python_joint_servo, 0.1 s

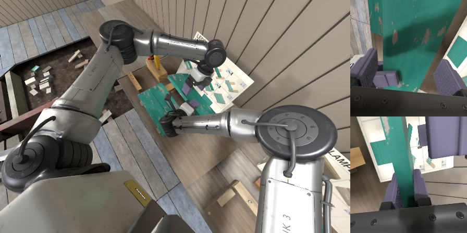R joints 99 -17 -125 103 34 -97 -129, 459 142 221, 93 0 -36, 36 -10 93, 18. L joints 90 35 -96 90 104 -101 131, 512 191 249, -36 10 -93, 89 -25 -38, 94. Torso joints 350. Base. Head 41 68. Camera 203 38 714, 28 25 -93, 66 -75 0
right.servo_j([1.727, -0.301, -2.179, 1.803, 0.596, -1.690, -2.245])
right.gripper.move(0.018)
left.servo_j([1.565, 0.608, -1.669, 1.577, 1.814, -1.764, 2.280])
left.gripper.move(0.094)
torso.move(0.350)
base.move(0.000, 0.000, 0.000)
head.move(0.719, 1.183)

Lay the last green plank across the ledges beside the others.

right.servo_j([1.728, -0.301, -2.179, 1.802, 0.592, -1.692, -2.241])
right.gripper.move(0.010)
left.servo_j([1.543, 0.619, -1.676, 1.595, 1.796, -1.743, 2.285])
